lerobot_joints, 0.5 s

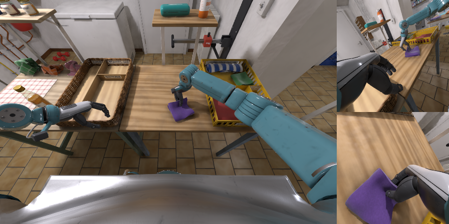R joints 64 11 -70 62 52 -74 24, 538 -70 38, -37 -15 -91, 84 35 -40, 4, tips 16 36 124, 21 53 125, 4 55 125. L joints 59 95 -83 126 119 -19 -28, 355 282 162, -2 -39 -92, -84 51 -20, 41, tips 15 -19 125, 21 -75 125, 4 -75 125. Torso joints 341. Base. Head 0 57. Camera 126 0 583, 54 0 -84, 0 -100 0
{"right_j1.pos": 64.5, "right_j2.pos": 11.3, "right_j3.pos": -69.8, "right_j4.pos": 61.6, "right_j5.pos": 51.8, "right_j6.pos": -74.1, "right_j7.pos": 24.2, "right_grip.pos": 4, "right_thumb_x.pos": 15.9, "right_thumb_y.pos": 35.5, "right_thumb_z.pos": 123.7, "right_index_x.pos": 21.3, "right_index_y.pos": 52.8, "right_index_z.pos": 124.5, "right_middle_x.pos": 4.0, "right_middle_y.pos": 55.4, "right_middle_z.pos": 124.6, "left_j1.pos": 59.0, "left_j2.pos": 95.0, "left_j3.pos": -82.7, "left_j4.pos": 126.1, "left_j5.pos": 118.6, "left_j6.pos": -19.2, "left_j7.pos": -27.7, "left_grip.pos": 43, "left_thumb_x.pos": 15.3, "left_thumb_y.pos": -18.8, "left_thumb_z.pos": 124.7, "left_index_x.pos": 21.0, "left_index_y.pos": -74.8, "left_index_z.pos": 125.4, "left_middle_x.pos": 4.1, "left_middle_y.pos": -74.6, "left_middle_z.pos": 125.2, "t1.pos": 340.6, "forward.pos": 0.0, "left.pos": 0.0, "turn_left.pos": 0.0, "pan.pos": 0.0, "tilt.pos": 57.3}

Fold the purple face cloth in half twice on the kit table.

{"right_j1.pos": 63.1, "right_j2.pos": 13.3, "right_j3.pos": -69.8, "right_j4.pos": 65.6, "right_j5.pos": 50.0, "right_j6.pos": -72.1, "right_j7.pos": 26.0, "right_grip.pos": 0, "right_thumb_x.pos": 16.6, "right_thumb_y.pos": 47.7, "right_thumb_z.pos": 119.6, "right_index_x.pos": 20.7, "right_index_y.pos": 46.2, "right_index_z.pos": 121.9, "right_middle_x.pos": 4.3, "right_middle_y.pos": 52.9, "right_middle_z.pos": 123.6, "left_j1.pos": 59.0, "left_j2.pos": 95.0, "left_j3.pos": -82.7, "left_j4.pos": 126.1, "left_j5.pos": 118.6, "left_j6.pos": -19.2, "left_j7.pos": -27.7, "left_grip.pos": 43, "left_thumb_x.pos": 15.4, "left_thumb_y.pos": -18.4, "left_thumb_z.pos": 124.8, "left_index_x.pos": 20.9, "left_index_y.pos": -74.9, "left_index_z.pos": 125.4, "left_middle_x.pos": 4.1, "left_middle_y.pos": -74.4, "left_middle_z.pos": 125.1, "t1.pos": 340.6, "forward.pos": 0.2, "left.pos": 0.0, "turn_left.pos": 0.0, "pan.pos": 0.1, "tilt.pos": 57.3}
